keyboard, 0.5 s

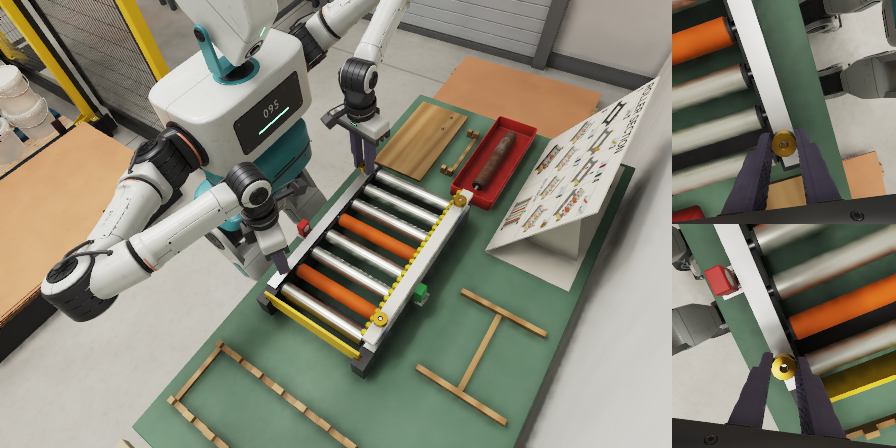R -201 781 458, 0 100 0, 40 0 -92, 26. L -9 781 726, 0 100 0, -71 0 71, 27. Base. Camera 885, -8 81 57, 99 10 0

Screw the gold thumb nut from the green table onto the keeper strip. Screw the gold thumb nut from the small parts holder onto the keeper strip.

R> f13 s2 x25 L> d1 f17 x27
